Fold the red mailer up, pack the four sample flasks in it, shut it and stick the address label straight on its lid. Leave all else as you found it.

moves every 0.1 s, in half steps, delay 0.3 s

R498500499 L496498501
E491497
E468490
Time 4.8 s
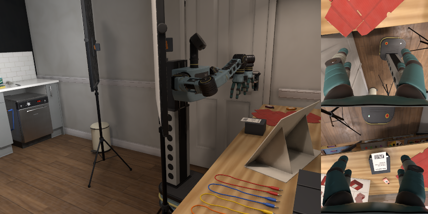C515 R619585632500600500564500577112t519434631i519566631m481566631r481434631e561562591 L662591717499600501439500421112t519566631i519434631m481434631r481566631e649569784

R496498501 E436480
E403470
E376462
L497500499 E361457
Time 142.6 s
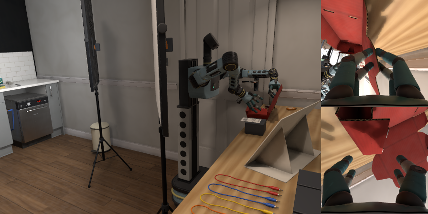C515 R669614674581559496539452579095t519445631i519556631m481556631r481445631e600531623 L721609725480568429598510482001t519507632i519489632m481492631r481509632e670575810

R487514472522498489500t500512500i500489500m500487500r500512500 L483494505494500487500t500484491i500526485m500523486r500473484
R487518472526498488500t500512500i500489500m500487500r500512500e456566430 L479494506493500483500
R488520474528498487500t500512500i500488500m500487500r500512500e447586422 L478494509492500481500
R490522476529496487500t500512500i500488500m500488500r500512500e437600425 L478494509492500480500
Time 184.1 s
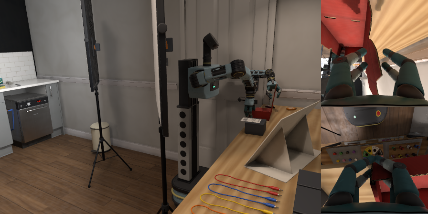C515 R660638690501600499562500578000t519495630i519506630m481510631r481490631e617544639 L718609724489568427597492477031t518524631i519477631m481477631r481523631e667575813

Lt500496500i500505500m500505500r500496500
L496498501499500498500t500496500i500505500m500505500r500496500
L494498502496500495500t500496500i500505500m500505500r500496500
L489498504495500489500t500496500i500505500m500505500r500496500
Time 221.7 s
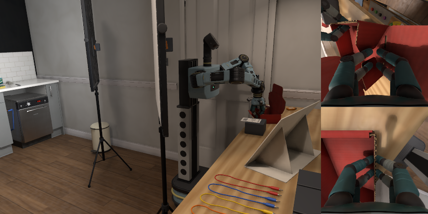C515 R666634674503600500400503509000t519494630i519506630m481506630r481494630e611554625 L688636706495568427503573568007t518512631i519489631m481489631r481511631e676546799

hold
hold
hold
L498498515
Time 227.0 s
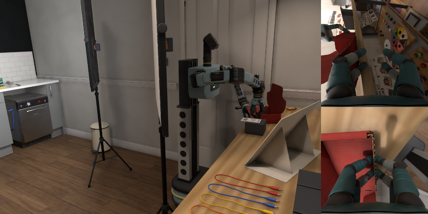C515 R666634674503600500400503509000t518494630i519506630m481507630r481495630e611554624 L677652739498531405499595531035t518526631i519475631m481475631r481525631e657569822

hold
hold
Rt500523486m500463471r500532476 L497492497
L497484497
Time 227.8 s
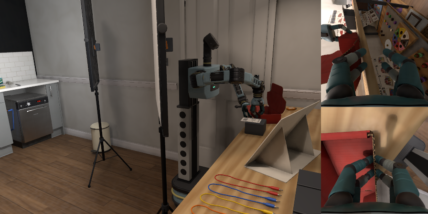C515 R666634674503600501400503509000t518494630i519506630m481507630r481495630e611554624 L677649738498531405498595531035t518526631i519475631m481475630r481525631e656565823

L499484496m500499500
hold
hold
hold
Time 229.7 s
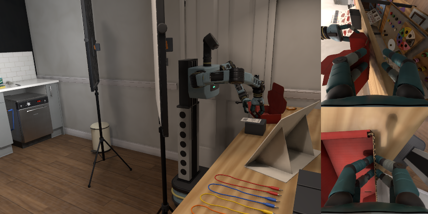C515 R666633674504600501400503509000t518494630i519506630m481507630r481495630e611554624 L677639736498531405499595531034t518526631i519476631m481476631r481525631e653560825

Li500497500m500496500
Li500496501
Lm500495501
hold
Li500496501
hold
Lm500496501
L498504501
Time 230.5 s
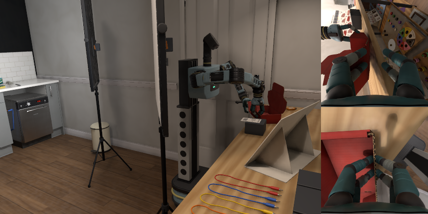C515 R666633674504600501400503509000t518494630i519506630m481507630r481495630e611554624 L677639736498531405499595531034t518526631i519475631m481475631r481525631e653559825

L495516504
L494532508i500496500m500496501
L495544512
L497552511i500498500
L497558511i500502500m500499500
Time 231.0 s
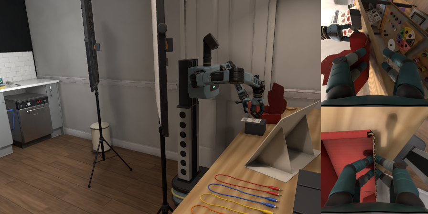C515 R666633674504600501400503509000t518494630i519506630m481507630r481495630e611554624 L677640736498531405499595531035t518526631i519474631m481474631r481525631e654560825

L499562509m500501500
L498564507
L497560505m500502500
L497550503i500501500m500502499
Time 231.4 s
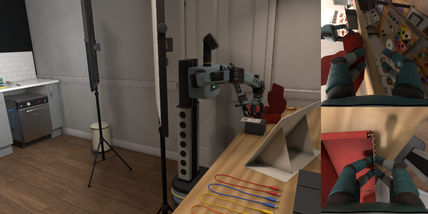C515 R666634674504600500400503509000t518494630i519506630m481507630r481495630e611554624 L677648738498530405499595530038t518526631i519472631m481471632r481525631e656566823

L496536501m500502499
L498520501
Lm500501500
hold
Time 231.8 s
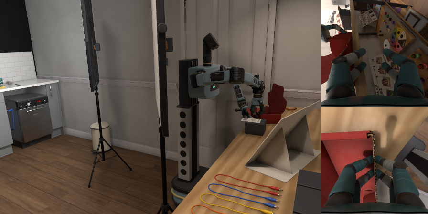C515 R666634674503600500400503509000t518494630i519506630m481507630r481495630e611554625 L677658739498530405499595530036t518526631i519474631m481473632r481525631e659574821

hold
R498482499t500519490i500471479m500470480r500525484
R498466499t500507497i500489495m500489495r500509496e496480501
R498448501502504501500t500499500i500501500m500501500r500499500
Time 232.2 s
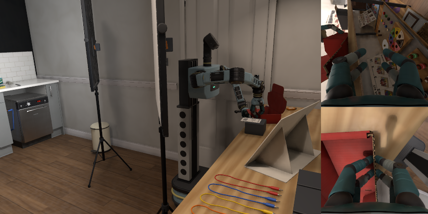C515 R666634674503600500400503509000t518494630i519506630m481507630r481495630e611554625 L677661739498531405499595531035t518526631i519474631m481474631r481525631e659576820

R499440502502510501500t500497500i500503500m500503500r500497500
R502442508503518503500t500495500i500505500m500505500r500496500
R505452511503524503500t500483500i500518500m500518500r500482500
R509468514506530505500t500471500i500530500m500529500r500470500
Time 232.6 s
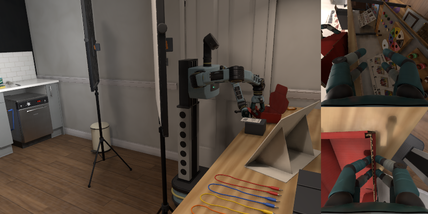C515 R666628674503600500401503510000t518492631i519508631m481509631r481492631e611551624 L677661739498531405499595531035t518526631i519474631m481474631r481525631e659576820

R507482517506536506500t500465500i500536500m500536500r500463500
R508490519508540506500t500473500i500529500m500528500r500470500e511498515
R506494519508542506500
R507494523508544506500
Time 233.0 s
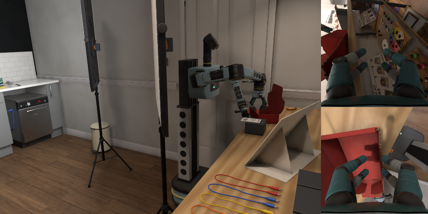C515 R668620677501600503404500527053t518464631i519533631m481534631r481467632e611548626 L677661739498531405499595531035t518526631i519474631m481474631r481525631e659576820

R508494525509546508500
R509496529509546508500
R509496531509546508500m500501500
R510496533508548506500e513502521
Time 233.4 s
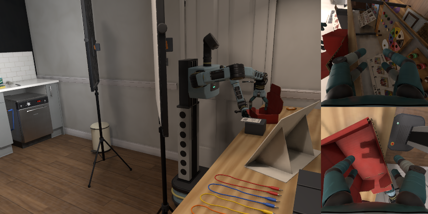C515 R669619680498600507412495547085t518449631i519550631m481550631r481449632e612548628 L677661739498531405499595531035t518526631i519474631m481474631r481525631e659575820

R510496533508548506500e512500519
R511498534510548505500e512500519
R511500534511548507500
R512500534511546507500
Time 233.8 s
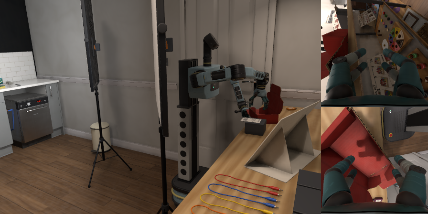C515 R672619687496599513431488572085t518449631i519551631m481551631r481449632e615549632 L677661739498531405499595531035t518526631i519474631m481474631r481525631e659575820

R515502535509546508500
R517504537508546506500
R517506537508544506500
R517506537508542506500
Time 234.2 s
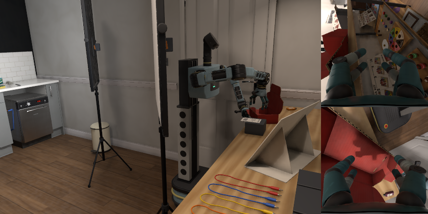C515 R674619692496598519451482585085t518449631i519551631m481551631r481449632e616550634 L677661739498531405499595531035t518526631i519474631m481474631r481525631e659575820

R517508535508540506500e510506526
R517508535507538504500
R518508532507538504500
R518510530506534505500
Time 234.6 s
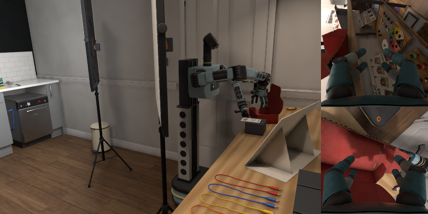C515 R678620698498597524475476594085t518449631i519551631m481551631r481449632e619552638 L677661739498531405499595531035t518526631i519474631m481474631r481525631e659575820

R515514529506530505500
R515524527505526503500
R514530525504522501500
R509524516
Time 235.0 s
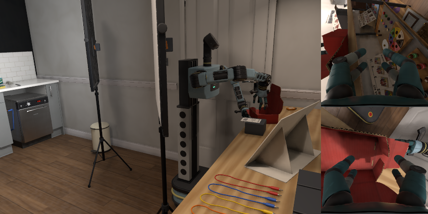C515 R682622704500596528497472596086t518449631i519551631m481551631r481449632e621553642 L677661739498531405499595531035t518526631i519474631m481474631r481525631e659575820

hold
hold
hold
hold
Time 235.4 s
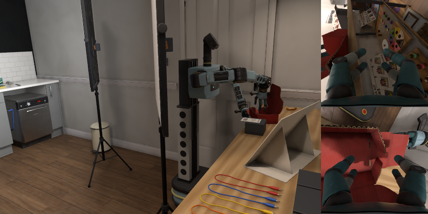C515 R685626708502596530508470595086t518449631i519551631m481551631r481449632e622557646 L677661739498531405499595531035t518526631i519474631m481474631r481525631e659575820

R493502498500502500500
R491506499
R489512497
R489514497500502500500
R487518498
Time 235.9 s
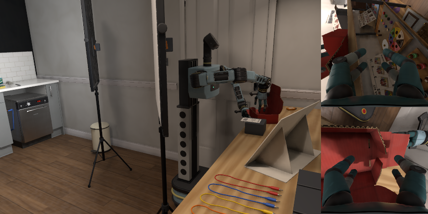C515 R684627708503595530508470595086t518449631i519551631m481551631r481449632e622556646 L677661739498531405499595531035t518526631i519474631m481474631r481525631e659575820

R489518499500504500500
R491520499e501502502
R493520498500504500500
R493520498
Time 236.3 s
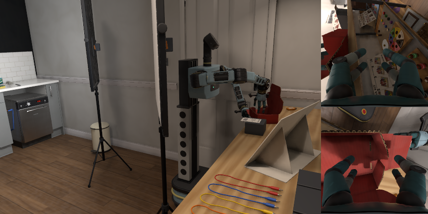C515 R683630707503596529510470595086t518449631i519551631m481551631r481449632e622557645 L677661739498531405499595531035t518526631i519474631m481474631r481525631e659575820

R496520499
R496520499
R496520499
R496518499
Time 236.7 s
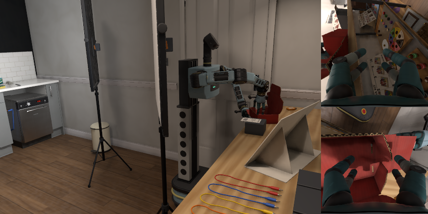C515 R682633707503596529512470595086t518449631i519551631m481551631r481449632e622558645 L677661739498531405499595531035t518526631i519474631m481474631r481525631e659576820

R498514499
R498508501
R498506501
Rt500499500
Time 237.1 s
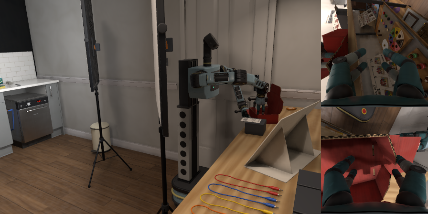C515 R682636707503596529512471595086t518449631i519551631m481551631r481449631e622560645 L677661739498531405499595531035t518526631i519474631m481474631r481525631e659575820

hold
hold
Ri500485501m500486501
Ri500483501m500483501
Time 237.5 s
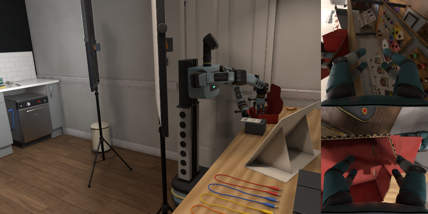C515 R682637707503596528512471595086t518449631i519551631m481551631r481448631e623560646 L677661739498531405499595531035t518526631i519474631m481474631r481525631e659576820

Ri500483501m500483501
Ri500486500m500485500
Ri500487500m500487500
Ri500487500m500487500
Ri500488499m500488499
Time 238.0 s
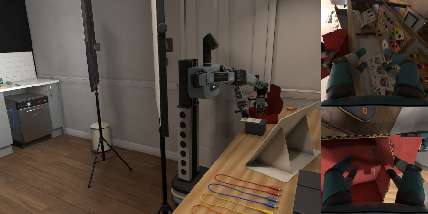C515 R682637707503596528512472595070t518449631i519535632m481536632r481448631e623560646 L677661739498531405499595531035t518526631i519474631m481474631r481525631e659576820

Ri500488499m500488499
hold
hold
hold
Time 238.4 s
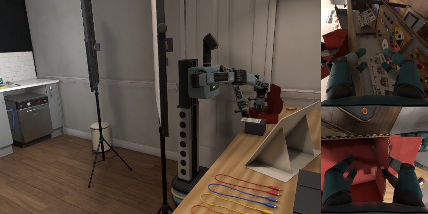C515 R682637707503596528512472595057t518449631i519522632m481522632r481448631e623560646 L677661739498531405499595531035t518526631i519474631m481474631r481525631e659576820

hold
hold
L499492496
L498486494500502500500
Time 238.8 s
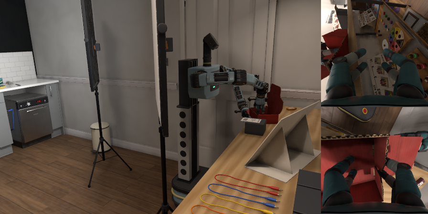C515 R682637707503596528512472595050t518449631i519516632m481516632r481448631e623560646 L677661739498531405499595531035t518526631i519474631m481474631r481525631e659576820

L500478492500504500500
L499472490500506500500
L498470488500508500500
L498468488500508500500
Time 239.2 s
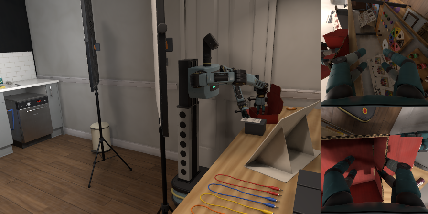C515 R682637707503596528512472595050t518449631i519515632m481515632r481448631e623560646 L677659739498531405499595531035t518526631i519474631m481474631r481525631e659574821

L498464488
L498460488
L500458485
L499458484
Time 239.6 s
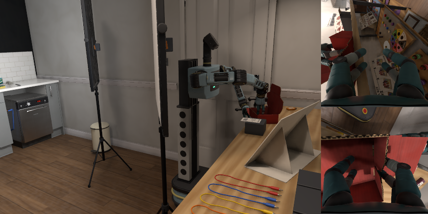C515 R682637707503596528512472595050t518449631i519515632m481515632r481448631e623560646 L677655737495531405500595531035t518526631i519474631m481475631r481525631e658572821

L500458485
L500458485
L500458485
L499458484500500500500
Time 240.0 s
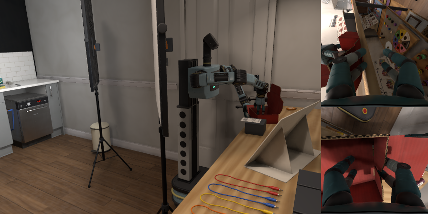C515 R682637707503596528512472595050t518449631i519515632m481515632r481448631e623560646 L677649735494531405501595531035t518526631i519475631m481475631r481525631e657568822

L499460484502500499500
L499462482i500500499m500499500e488484508
L499464484504500499500e486484509
L499464484504500501500
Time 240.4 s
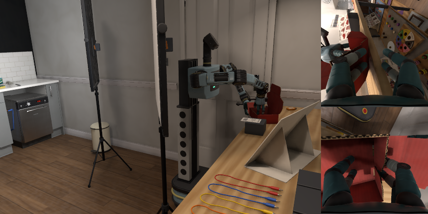C515 R682637707503596528512472595050t518449631i519515632m481515632r481448631e623560646 L677641732494531405501595531035t518526631i519475631m481475631r481525631e655563824

L499466484506500500500i500498500
L499470484506500500500
L500474485506500498500i500498501m500497500
L500478487504500499500
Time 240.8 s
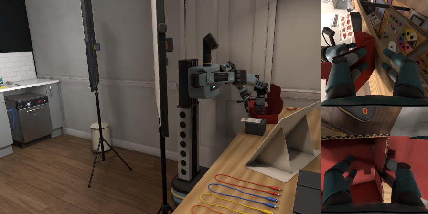C515 R682637707503596528512472595050t518449631i519515632m481515632r481448631e623560646 L677636730494533406501594533034t518526631i519476630m481476631r481525631e653561825

L500484492i500498501
L498492494502500499500
hold
hold
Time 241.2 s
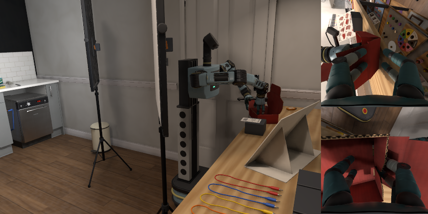C515 R682637707503596528512472595050t518449631i519515632m481515632r481448631e623560646 L677631728494537407501593537034t518526631i519475631m481475631r481525631e652558825

L498498499
Lm500499501
R497502497508500500500
R498500494514500498500
R498498492520500498500
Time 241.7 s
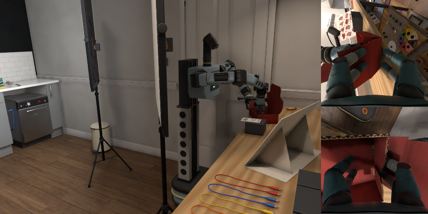C515 R682637707503596528512472595050t518449631i519515632m481515632r481448631e623560646 L677630727494537407501593537035t518526631i519475631m481474631r481525631e652557825

R497496490527500498500 Li500499500
R498494488530500497500 Li500499500
R498492486534500496500 Li500500499
R495492485539500497500 Li500501500
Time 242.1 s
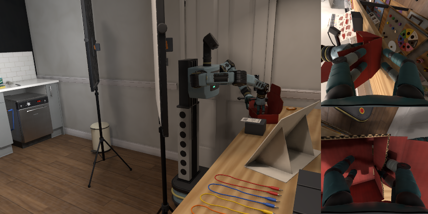C515 R682636707504594534511466593050t518449631i519515632m481515632r481448631e622561643 L677630727494537407501593537035t518526631i519474631m481474631r481525631e652557825

R495492485541500496500 Li500501500
R495492483543498495500i500497499m500497499e470548451 L498498494m500499500
R495492483543498495500i500496498m500496498 L497496484
R495494483543500497500i500495498m500495498 L496492474502500499500
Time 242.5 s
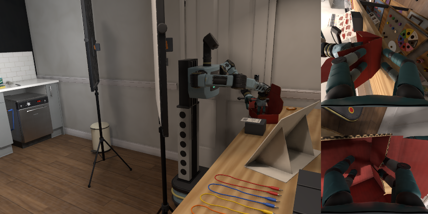C515 R682633705506585553511447584050t518449631i519515632m481515632r481449631e617567633 L677630727494537407501593537035t518526631i519475631m481474631r481525631e652557825

R495494483543500497500m500495498 L496488468504500501500
R496496480541500496500m500497499 L497484463508500500500i500499500
R496498480541500496500i500499500m500499500 L497484461515500500500
R496498480539500497500 L497484463516502499500
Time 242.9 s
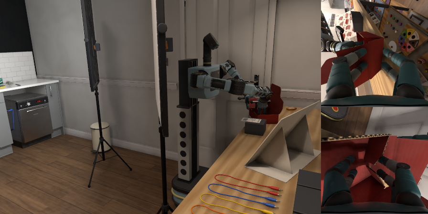C515 R682631703507572569509431572047t518449631i519512630m481512630r481449631e613572627 L677630725494538408501593538034t518526631i519475631m481475631r481525631e652558825

R497498482537500497500 L498482471518500499500
R495500485532500496500 L498480480520500498500
R496500487528502496500 L500478485520500498500
R495500489520502498500i500503501m500503501 L498480488520500498500
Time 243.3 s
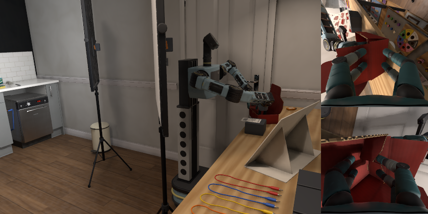C515 R681630700508556583507417555046t518450632i519512630m481511630r481450632e608582623 L677627719493545411501589545035t518526631i519474631m481475631r481525631e654558824

R496500493512500498500i500503501 L499480490520500498500
L499482490520500498500e512470486
Ri500501500e501500502 L499482490520500498500e516470483
L496484489518500499500e517472480
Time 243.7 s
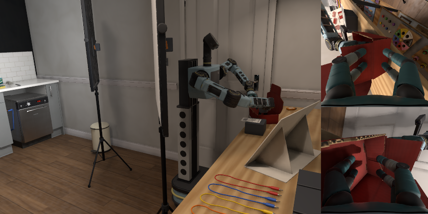C515 R681629698509543590506410543047t518450632i519513631m481512631r481450632e605589623 L677624716494557418502582557035t518526631i519474631m481475631r481525631e656553822

L496486489518500499500m500498500e519470480
L497488490516500497500
L497490490514500498500m500497501
L496492493510500499500
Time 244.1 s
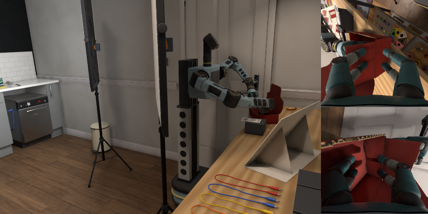C515 R681629698509542590506409542047t518450632i519514631m481514631r481450632e605589623 L677622715495565424503576565035t518526631i519475631m481475631r481525631e658549820

hold
hold
hold
L498500499
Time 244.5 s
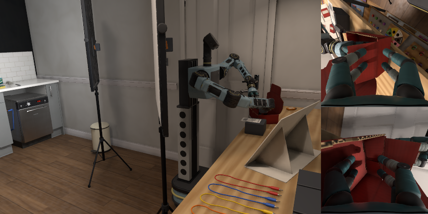C515 R681629698509542590506409542047t518450632i519514631m481514631r481450632e605589623 L677621714495570429504571570035t518526631i519475631m481475631r481525631e661543816

Lm500496501
hold
hold
R498502499504500499500
R498502499506500500500
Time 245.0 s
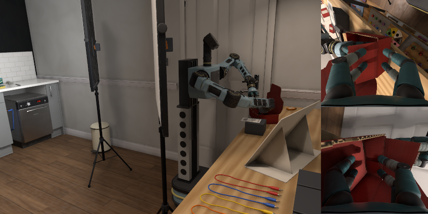C515 R681629698509542590506409542047t518450632i519514631m481514631r481450632e605589623 L677620714495571429504571571035t518526631i519475631m481475631r481525631e661543816

R499504496508500500500 L497498497502500499500m500496500
R499504496510500499500 L498498492506500498500
R499504496510500499500 L496498489508500500500
R499504496 L497498484510500499500m500496501
